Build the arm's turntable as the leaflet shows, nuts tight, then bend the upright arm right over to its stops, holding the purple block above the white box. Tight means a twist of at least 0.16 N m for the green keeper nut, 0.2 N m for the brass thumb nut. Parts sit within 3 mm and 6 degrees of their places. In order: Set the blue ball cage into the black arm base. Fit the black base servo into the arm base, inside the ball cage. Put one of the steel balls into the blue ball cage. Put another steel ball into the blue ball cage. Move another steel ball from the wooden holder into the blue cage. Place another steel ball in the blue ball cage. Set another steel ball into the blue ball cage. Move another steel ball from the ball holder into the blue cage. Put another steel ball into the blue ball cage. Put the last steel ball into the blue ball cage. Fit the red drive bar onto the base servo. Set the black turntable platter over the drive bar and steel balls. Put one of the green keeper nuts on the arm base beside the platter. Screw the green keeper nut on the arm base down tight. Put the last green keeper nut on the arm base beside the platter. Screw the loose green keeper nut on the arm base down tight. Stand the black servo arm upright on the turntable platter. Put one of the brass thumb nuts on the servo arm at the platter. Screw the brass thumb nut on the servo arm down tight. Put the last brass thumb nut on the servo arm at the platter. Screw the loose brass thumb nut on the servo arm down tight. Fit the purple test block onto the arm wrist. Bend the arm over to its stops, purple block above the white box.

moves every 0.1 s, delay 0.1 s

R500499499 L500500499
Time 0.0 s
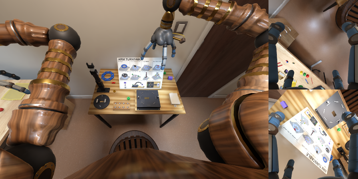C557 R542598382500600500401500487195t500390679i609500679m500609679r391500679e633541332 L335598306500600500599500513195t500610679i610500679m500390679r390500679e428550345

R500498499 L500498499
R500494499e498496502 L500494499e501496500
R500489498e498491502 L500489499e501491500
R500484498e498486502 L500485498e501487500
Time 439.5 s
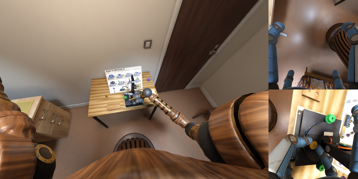C557 R501722362461589523537491593018t500483678i628500670m500520678r374500673e603665273 L336641201500600500519500598195t500610679i610500679m500390679r390500679e351567302

R500498499500511500500i491500505
R499498498500516500500
R499499498501519500500i495500502m498469480
R500499498501520500500i496500502
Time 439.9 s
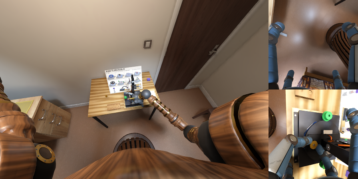C557 R500722362466589530553492584018t500483678i619500676m503520678r377500675e600667269 L336641201500600500519500598195t500610679i610500679m500390679r390500679e351567302

R500498498500520500500e492503498
R500498499500518499500m494468479r494500496
R501499500501514499500
R502499500501508500500m491468478
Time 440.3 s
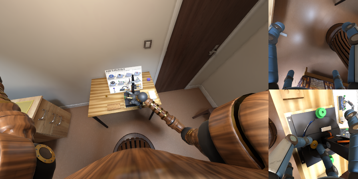C557 R500722361476589538575492565017t500484678i616500677m505521679r376500674e595669266 L336641201500600500519500598195t500610679i610500679m500390679r390500679e351567302

R503499500501503500500
Rt501516491m494471481r495500497
Rt501518489m495468478
Rt500514492m496475485r497500498
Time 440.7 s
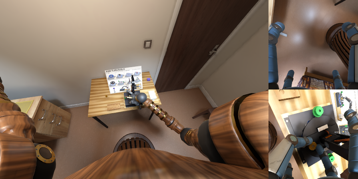C557 R500722362477589539577492563017t500484678i616500677m502520679r373500673e594669265 L336641201500600500519500598195t500610679i610500679m500390679r390500679e351567302

Rt500505497m498491495r501500501
Rt500500499m500501500r503500502
Rt500499500m500501500
R501499499t500499500m500502500
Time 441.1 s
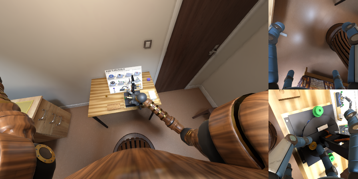C557 R500721362477589539577492563021t500482678i616500677m503522679r375500674e594669265 L336641201500600500519500598195t500610679i610500679m500390679r390500679e351567302

Rt500498499m499502499
Rt500494499i509500496m499505499r494500496
Rt500492500i517500491m498505499r491500494
Rt500494501i517500490m498503500r485500489
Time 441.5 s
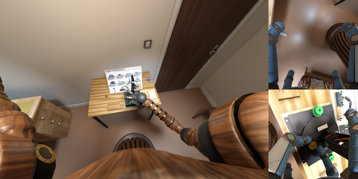C557 R500721362477589539577492563030t500476677i624500674m502526678r372500672e594669265 L336641201500600500519500598195t500610679i610500679m500390679r390500679e351567302

Ri514500491r490500492
Ri511500491
Rt500500501i510500491r489500490
Ri508500493r487500489
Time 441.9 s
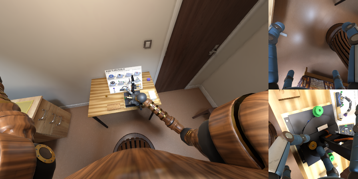C557 R500721362477589539577492563034t500474678i640500663m500527678r366500667e594669265 L336641201500600500519500598195t500610679i610500679m500390679r390500679e351567302

Rt500499501i506500495
hold
R501500499500499500500r495500496
R502500499500493499500r495500496
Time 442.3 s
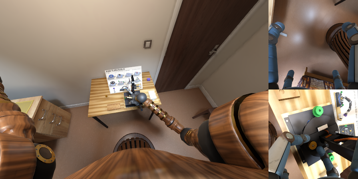C557 R500721362477589539577492563033t500474679i645500658m500527678r357500661e594669265 L336641201500600500519500598195t500610679i610500679m500390679r390500679e351567302

R502500500499486499500r497500497
R504500500499477499500t500498501
R504500500500471500500
R504500500501474501500t500499500r497500497
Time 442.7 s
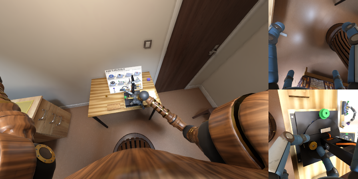C557 R501721361467590530553491585035t500472679i645500658m500527678r357500660e602666272 L336641201500600500519500598195t500610679i610500679m500390679r390500679e351567302

R503499500501481502500t500501499
R502498500500490501500
Rt500501500
hold
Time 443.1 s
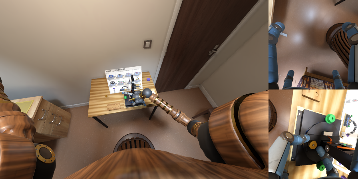C557 R500721361462589524537491593034t500473679i645500658m500527678r357500660e606662276 L336641201500600500519500598195t500610679i610500679m500390679r390500679e350567302

R501500499
hold
hold
R501500499
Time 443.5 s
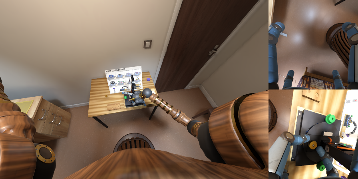C557 R501721361462589524537491592034t500473679i645500658m500527678r357500660e607662276 L336641201500600500519500598195t500610679i610500679m500390679r390500679e351567302

R501501499
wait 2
R501499499
hold
Rt500505500m500496501r497500497
hold
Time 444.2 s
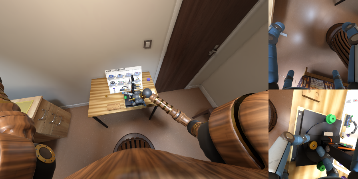C557 R501722361462589524537491592034t500474679i645500658m500527679r357500660e607662276 L336641201500600500519500598195t500610679i610500679m500390679r390500679e351567302

Rt500505500m500495500
Rt500505500m500494500
Rt500505500m500494500
Rt500506500m500499499
